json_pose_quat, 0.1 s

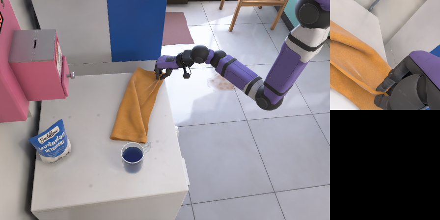R 351 -261 45, 18 -7 -98, 91 -38 19, 0, tips 16 41 123, 22 54 121, 5 49 124, -13 48 119, -27 50 106. Base. Camera 533 587 1009, -15 -56 -81, -99 14 9
{"arm": {"position": [0.351, -0.261, 0.045], "rotation": [0.080, 0.828, 0.552, 0.056], "gripper": 0.000, "thumb": [0.016, 0.041, 0.123], "index": [0.022, 0.054, 0.121], "middle": [0.005, 0.049, 0.124], "ring": [-0.013, 0.048, 0.119], "little": [-0.027, 0.050, 0.106]}, "base": [0.000, 0.000, 0.000]}

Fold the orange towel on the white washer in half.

{"arm": {"position": [0.347, -0.277, 0.054], "rotation": [0.080, 0.819, 0.565, 0.057], "thumb": [0.023, 0.083, 0.093], "index": [0.019, 0.032, 0.110], "middle": [0.005, 0.036, 0.116], "ring": [-0.013, 0.047, 0.119], "little": [-0.028, 0.050, 0.106]}}
